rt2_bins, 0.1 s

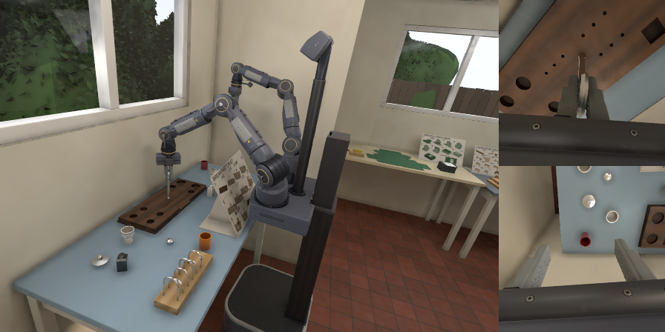R 500 -320 463, 0 0 -100, -18 98 0, 77. L 583 211 155, 0 0 -100, -71 -71 0, 9. Base. Camera -175 1153 721, 31 -87 -37, -92 -38 11

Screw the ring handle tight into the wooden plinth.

0 128 128 128 128 128 128 76 128 128 128 128 128 168 255 128 128 128
